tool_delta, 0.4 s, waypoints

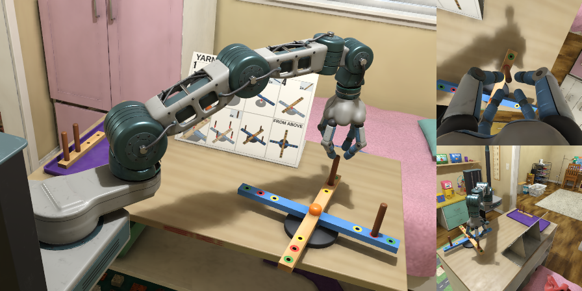R 367 598 1018, 9 100 1, 64 -5 -77, 36, tips 0 -28 157, 27 0 157, 0 27 157, -27 0 158. Base. Camera 773, 4 51 86, 100 -7 0

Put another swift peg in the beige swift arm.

R398382473501499473499t500500500i500500500m500500500r499500500 B500500500
